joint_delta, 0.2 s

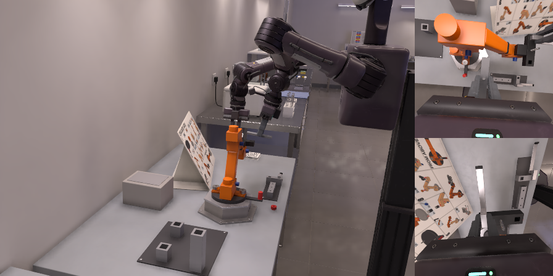R joints 96 26 -113 74 -65 16 44, 574 -136 1037, -1 15 -99, -100 -10 -1, 13. L joints 114 14 -111 116 -71 -1 15, 421 23 1112, 26 3 -96, 9 -100 -1, 17. Torso joints 879. Base. Camera 98 1473 1525, 34 -90 -29, -93 -36 4

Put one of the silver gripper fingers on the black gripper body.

R501500501501498501501515 L500500500500500500500483 B500500500
